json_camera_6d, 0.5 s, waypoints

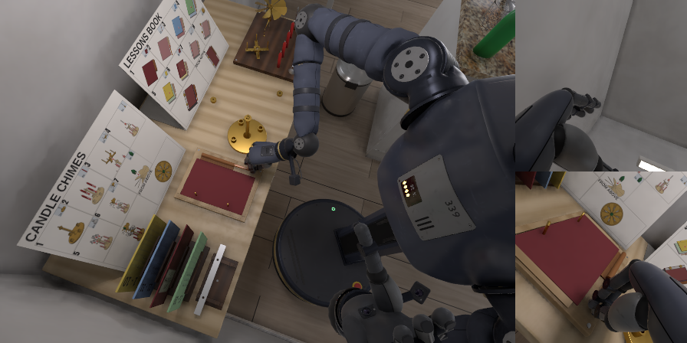R -9 -9 937, -19 35 92, -98 -15 -15, 0, tips 15 46 124, 24 50 125, 6 50 125, -10 43 57, -22 42 52. L 128 94 270, -26 -87 -43, -15 -40 90, 96, tips 15 12 123, 21 -106 124, 4 -106 125, -13 -107 122, -28 -104 102. Camera 898, 6 -37 -93
{"right": {"position": [-0.009, -0.009, 0.937], "rotation": [-0.085, 0.924, -0.373, -0.978, -0.149, -0.147], "gripper": 0.000, "thumb": [0.015, 0.046, 0.124], "index": [0.024, 0.050, 0.125], "middle": [0.006, 0.050, 0.125], "ring": [-0.010, 0.043, 0.057], "little": [-0.022, 0.042, 0.052]}, "left": {"position": [0.128, 0.094, 0.270], "rotation": [0.954, -0.300, 0.026, -0.150, -0.400, 0.904], "gripper": 0.096, "thumb": [0.015, 0.012, 0.123], "index": [0.021, -0.106, 0.124], "middle": [0.004, -0.106, 0.125], "ring": [-0.013, -0.107, 0.122], "little": [-0.028, -0.104, 0.102]}}

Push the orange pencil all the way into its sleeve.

{"right": {"position": [-0.005, -0.011, 0.933], "rotation": [-0.086, 0.924, -0.372, -0.978, -0.150, -0.147], "gripper": 0.000, "thumb": [0.016, 0.058, 0.119], "index": [0.022, 0.043, 0.122], "middle": [0.006, 0.044, 0.122], "ring": [-0.010, 0.043, 0.056], "little": [-0.022, 0.042, 0.052]}, "left": {"position": [0.128, 0.094, 0.270], "rotation": [0.953, -0.302, 0.026, -0.151, -0.399, 0.904], "gripper": 0.096, "thumb": [0.015, 0.012, 0.123], "index": [0.021, -0.106, 0.124], "middle": [0.004, -0.106, 0.125], "ring": [-0.013, -0.107, 0.122], "little": [-0.028, -0.104, 0.102]}}
